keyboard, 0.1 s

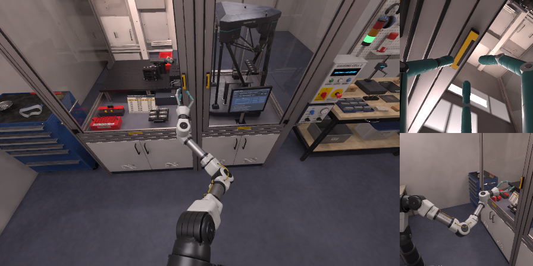R -116 677 946, -6 -17 98, -100 1 -6, 47, tips 0 -30 199, 26 15 200, -26 15 200. Base. Head -80 49. Camera 1293, 0 76 65, 100 0 0

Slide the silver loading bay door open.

> a3 r3 w16 z20
